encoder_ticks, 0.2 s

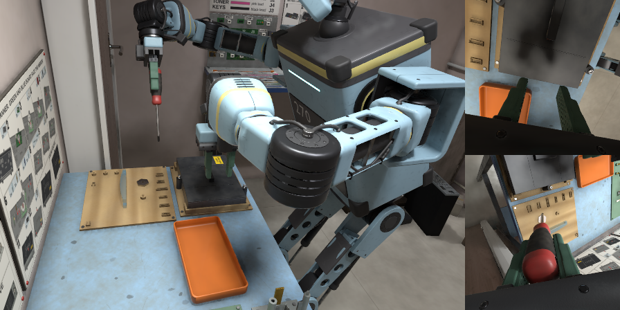R joints 114 50 -73 98 -68 82 -129, 513 -179 1086, 2 53 -85, 1 85 53, 29. L joints 113 29 -88 120 -90 92 -1, 388 81 959, -1 0 -100, -100 2 1, 40. Torso joints 429. Base. Camera 599 758 1399, -30 -82 -48, -95 29 9
3345,2619,1222,3168,1277,2978,585,29,3336,2380,1046,3410,1029,3091,2039,40,429,0,0,2048

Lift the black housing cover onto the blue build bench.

3342,2620,1221,3170,1277,2976,585,0,3339,2278,1036,3348,1027,3081,2079,40,430,0,0,2048
